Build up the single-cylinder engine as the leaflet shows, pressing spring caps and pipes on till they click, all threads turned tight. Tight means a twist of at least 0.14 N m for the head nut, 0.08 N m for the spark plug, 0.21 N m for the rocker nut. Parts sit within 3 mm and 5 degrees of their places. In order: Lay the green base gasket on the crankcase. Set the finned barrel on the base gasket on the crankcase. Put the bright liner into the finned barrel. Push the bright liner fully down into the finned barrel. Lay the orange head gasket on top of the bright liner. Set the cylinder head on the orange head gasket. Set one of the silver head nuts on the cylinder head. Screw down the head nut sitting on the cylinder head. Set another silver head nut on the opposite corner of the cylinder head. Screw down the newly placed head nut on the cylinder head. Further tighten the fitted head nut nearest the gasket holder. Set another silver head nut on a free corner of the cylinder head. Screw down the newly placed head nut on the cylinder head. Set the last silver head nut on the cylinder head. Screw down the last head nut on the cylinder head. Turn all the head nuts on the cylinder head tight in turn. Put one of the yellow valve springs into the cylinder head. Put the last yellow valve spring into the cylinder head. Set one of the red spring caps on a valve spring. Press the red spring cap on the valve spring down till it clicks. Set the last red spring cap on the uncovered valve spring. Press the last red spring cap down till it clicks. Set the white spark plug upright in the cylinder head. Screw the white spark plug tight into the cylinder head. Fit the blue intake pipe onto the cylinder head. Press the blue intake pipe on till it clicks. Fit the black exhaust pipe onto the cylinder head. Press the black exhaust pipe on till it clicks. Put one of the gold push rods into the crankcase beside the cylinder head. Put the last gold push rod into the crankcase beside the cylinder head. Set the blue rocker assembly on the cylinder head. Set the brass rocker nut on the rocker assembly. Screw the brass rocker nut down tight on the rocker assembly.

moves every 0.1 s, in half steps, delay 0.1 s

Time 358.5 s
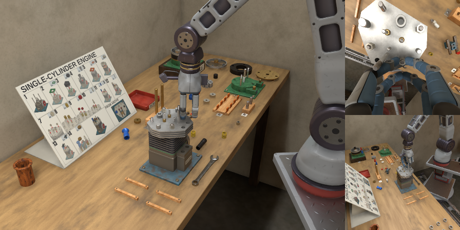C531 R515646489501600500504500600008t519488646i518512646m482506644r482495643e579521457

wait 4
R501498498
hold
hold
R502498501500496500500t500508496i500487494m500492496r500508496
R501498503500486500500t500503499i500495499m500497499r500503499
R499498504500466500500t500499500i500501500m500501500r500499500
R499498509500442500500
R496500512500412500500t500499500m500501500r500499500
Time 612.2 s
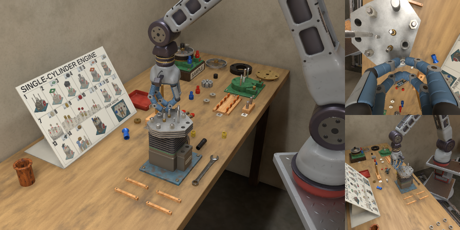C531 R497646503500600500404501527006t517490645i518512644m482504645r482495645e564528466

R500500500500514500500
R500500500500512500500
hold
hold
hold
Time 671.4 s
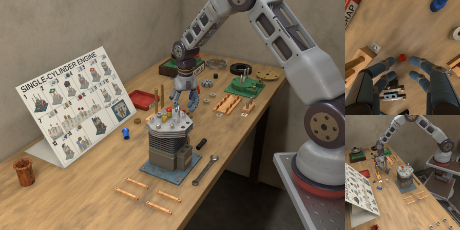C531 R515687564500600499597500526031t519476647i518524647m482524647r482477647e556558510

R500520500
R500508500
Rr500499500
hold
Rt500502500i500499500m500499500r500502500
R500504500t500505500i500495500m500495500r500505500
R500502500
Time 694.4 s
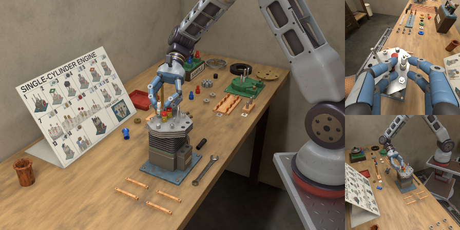C531 R494640494475564428404495529019t518483646i518518646m482517646r482483646e561538489

R497488498555502480500t500500501i500499501m500500501r500500501
R498488496559502478500t500504499i500493498m500493498r500506498
R499488494559502478500t500492503i500504503m500510504r500490504
R497488493561502479500t500495501i500504502
R496490492558502479500t500496501i500505502
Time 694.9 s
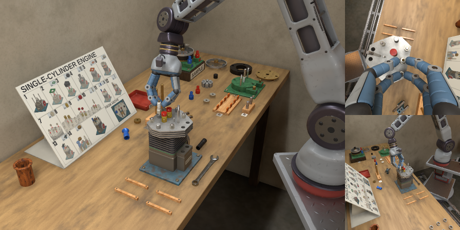C531 R494638495490595470404499529016t518484646i518516647m482513646r482486646e567528470

R494492491552500480500i500502501
R496492492543500484500i500500499
R496494495526500491500
Ri500499499
hold
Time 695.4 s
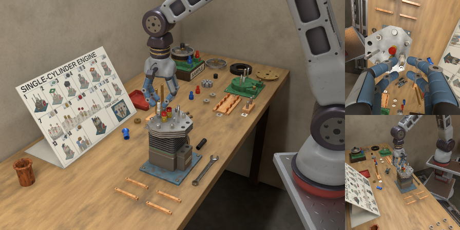C531 R493637494501600500404501529018t518483646i518517646m482517647r482483646e567526461

hold
R502502501500506500500i500499500m500498500r500501500
R504502501500516500500t500504500i500496500m500495500r500505500
R507500497500540500500
R509500494500566500500i500496500
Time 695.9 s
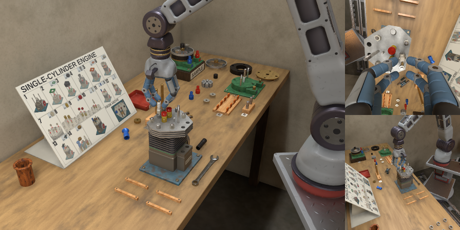C531 R494637494501600500409501542013t518486646i518515646m482513647r482486647e568525461

R511500491500592500500t500504499i500493498m500492497r500507498
R511500488500612500500t500516493i500477489m500476488r500523489
R510500485500622500500t500526486i500463477m500463476r500536477
R507500483500624500500t500525486i500463476m500468478r500532478
R504498481500624500500t500522488i500468481m500473483r500528483
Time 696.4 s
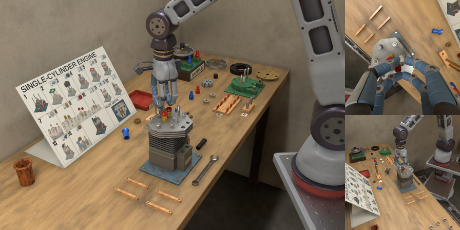C531 R496637490501600500495500600005t518490645i518511645m482504643r482494644e570524459

R501498481500624500500t500518491i500473485m500478487r500523487
R495498482500624500500t500515493i500477488m500482490r500519490
R493498483500624500500t500513494i500480490m500485492r500516492
R489500485500624500500t500511495i500482492m500487494r500514493
R486500488499624502500t500510496i500484493m500489495r500512495
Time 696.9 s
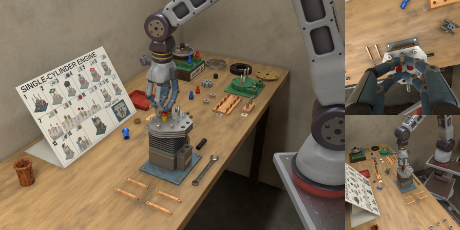C531 R495637487501600500581499558006t518489646i518511646m482504644r482494644e569524458

R484500491499624502500t500509496i500486494m500491496r500510496
R483500496500616500500t500508497i500488495m500492497r500508497
R488500496500576500500t500506498i500491497m500495498r500506498
R494500498500530500500t500505498i500493497m500497498r500504498
Rt500503498i500495498m500499499r500502499
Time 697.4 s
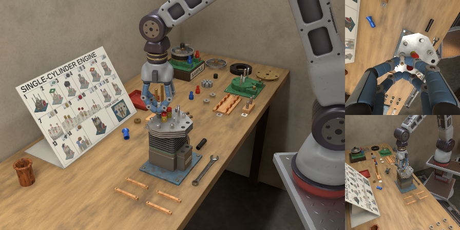C531 R491637486500600500599500484007t518488646i518512646m482505645r482493645e567525458

Rt500503499i500496499m500499500r500501500
R501500498t500502499i500497499m500500501r500500499
R501500498500492500500t500501500i500499500m500499500r500501500
R504500498500480500500t500501500i500500499m500499499r500501500
R508500498500450500500t500499500i500501500m500500499r500499500
R512500501500418500500
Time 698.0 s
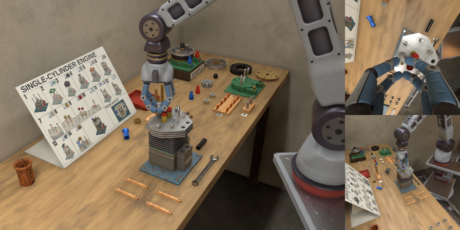C531 R492637486500600500600500494010t519487647i518513646m482506645r482492646e568525458

R514500505500394500500t500499500i500501500m500501500r500499500
R516500509500382500500t500497500i500503500m500503500r500497500
R516500511500378500500i500504500m500504500r500496500
R513500514501376498500m500505500r500496500
R507500517501376498500i500501500m500506501r500495501
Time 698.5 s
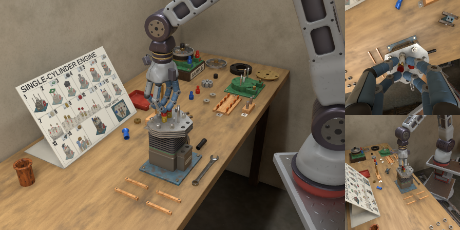C531 R496637487500600500560500580016t519484647i518516646m482509645r482489645e570524458

R505500518500376500500m500506501r500496501
R501500520500376500500m500505501r500496501
R496500517500376500500m500503501
R491502516501376498500t500499500m500502501
R490500515501376498500
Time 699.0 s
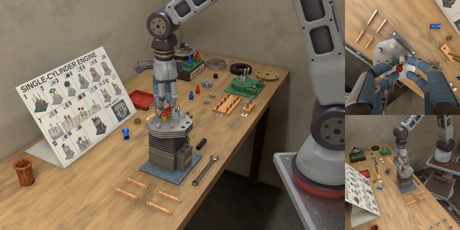C531 R496637492500600500455500589017t519484647i518517647m482516646r482484646e569525460

R486500513500376500500
R483500510500376500500
R482500505500376500500
R480500501500376500500
R481500496500376500500
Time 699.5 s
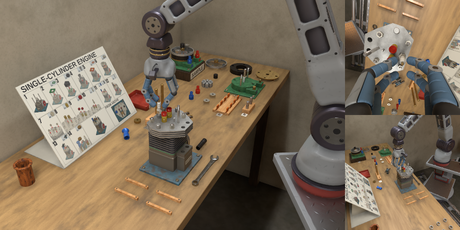C531 R491637494500600500401500488018t519483647i518517647m482517647r482484646e566526462

R483502493501376498500
R486500488500376500500
R489500485500376500500
R491500484500376500500
R494500481500376500500
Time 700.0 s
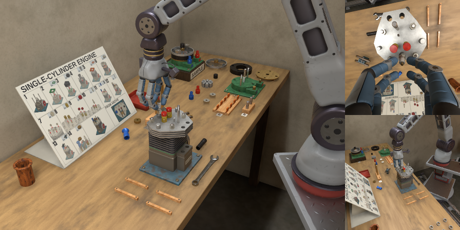C531 R488637491500600500467500405018t519483647i518517647m482517647r482484646e564527461

R498500482500376500500
R504500481500376500500
R509500484500376500500
R510500485500384500500
R506500492500426500500
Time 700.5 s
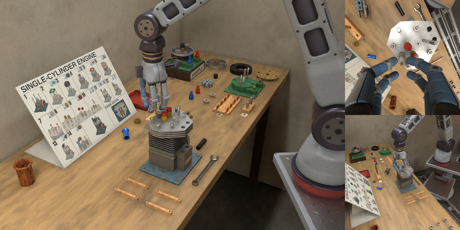C531 R489637487500600500569499428018t519483647i518517647m482517647r482484646e565526459

R502500497500470500500
hold
hold
hold
hold
R499500502500508500500t500504500i500497500m500497500r500503500
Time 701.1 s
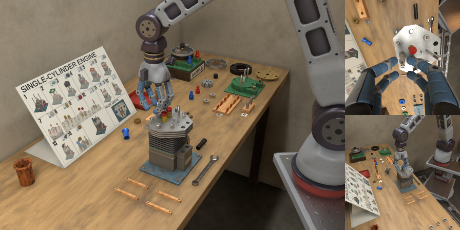C531 R489637487500600500578499437018t519483647i518517647m482517647r482484646e565526459

R498500503500520500500t500505500i500495500m500495500r500504500
R494500508500550500500t500505500r500504500
R494500513500582500500t500511495i500484493m500484493r500516493
R494500515500606500500t500523488i500468482m500468482r500532482
R494500515500618500500t500523487i500466479m500468480r500532480
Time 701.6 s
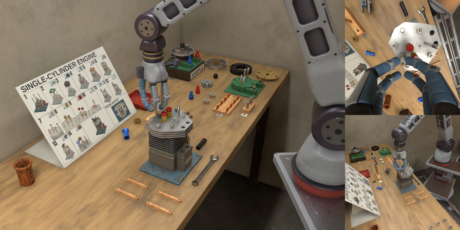C531 R488637489500600500534500406006t519490645i518512646m482505643r482494643e564527460

R497498518500622500500t500520489i500469482m500476486r500524486
R499498519500624500500t500519490i500471483m500478487r500522487
R505498518500624500500t500518491i500472485m500480489r500521489
R507498517500624500500t500517492i500474486r500520490
R511498515502624501500t499516492m500481490r500519490
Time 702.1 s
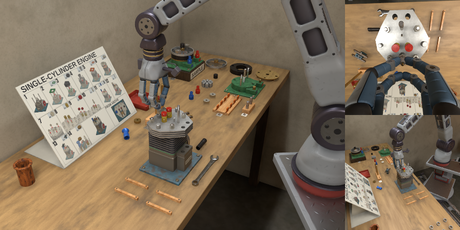C531 R489637493501600500432500427005t519490645i518511646m482505643r482495643e564527462

R514498512502624501500i500475487m500482490r500518490
R517498507500624500500t499514493i500478489m500484492r500516492
R517498504500624500500t500513494i500479490m500486493r500514493
R517498500500624500500t500512495i500480491r500513494
R517498497500624500500i500481492m500487494r500512494
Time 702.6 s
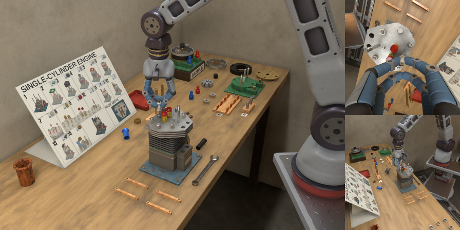C531 R493637494501600500404501529006t518489646i518511646m482506644r482495644e567526461

R516498494500624500500t500511495i500482492m500488494r500511494
R515498489502624501500t500510495i500485493m500490495r500509495
R512498486502624501500t500509496i500488494m500493497r500507497
R509498484499624502500t500507497i500490496m500495498r500505498
R504498483499624502500
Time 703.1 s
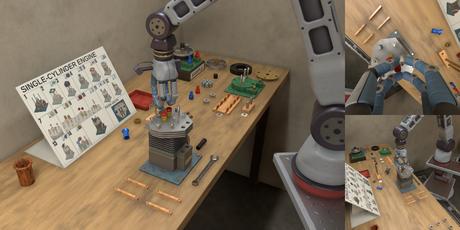C531 R496637491500600500495500600007t519488646i518511646m482506644r482494644e570524459

R501498481500624500500t500509496i500489495m500494497r500506497
R495498482500624500500t500508496i500490495
R491498484500624500500t500508497i500490496m500495498r500505498
R487498486500624500500
R486498488500624500500t500510496i500488495m500492497r500508497
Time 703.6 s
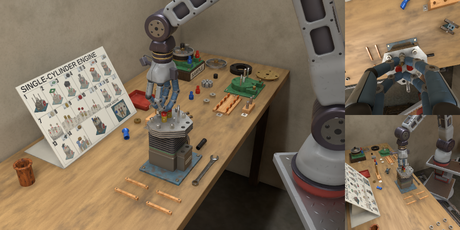C531 R494637487501600500587499549007t519488646i518511646m482506644r482494644e569524458

R483498493499624502500
R483498496499616502500t500508496i500488495m500493497r500506497
R489498498500576500500t500507497i500491496m500496498r500504498
R496498499t500505498i500493497m500498499r500502499
Rt500504499i500494498m500499500r500501500
